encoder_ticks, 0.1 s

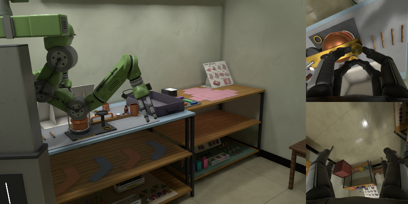R joints 87 -36 81 90 114 155 23, 105 -569 1068, 3 -34 -94, 100 8 0, 126, tips 18 -74 147, 18 74 147, -18 74 147, -18 -74 147. L joints -24 24 62 21 127 139 74, 571 -25 1020, -2 0 -100, -22 97 0, 20, tips 18 17 146, 18 -19 146, -18 -5 146, -18 6 146. Torso joints 757. Base. Camera -1118 -595 1454, 96 1 -26, 0 -100 -4
3036,1644,2964,3077,3350,3815,2305,126,18,-74,147,18,74,147,-18,74,147,-18,-74,147,1773,2323,2755,2290,3496,3627,2891,20,18,17,146,18,-19,146,-18,-5,146,-18,6,146,757,0,0,2048

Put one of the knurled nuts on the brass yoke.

3037,1642,2967,3076,3349,3816,2303,126,18,-74,147,18,74,147,-18,74,147,-18,-74,147,1763,2331,2778,2238,3530,3578,2605,6,18,6,142,18,-3,140,-18,9,138,-18,-9,138,757,0,0,2048
